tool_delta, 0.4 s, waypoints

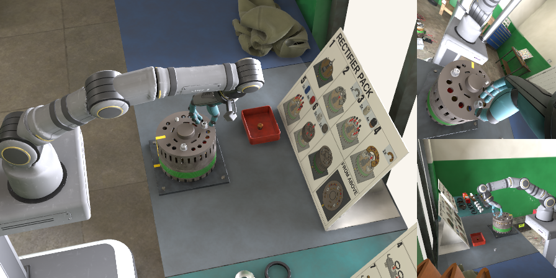R -33 1138 1025, 0 100 1, -91 0 42, 21, tips 12 22 104, 20 56 105, 6 56 105. Base. Camera 1279, -2 76 65, 100 2 0

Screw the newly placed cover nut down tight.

R500500509500501493500i500500500 B500500500
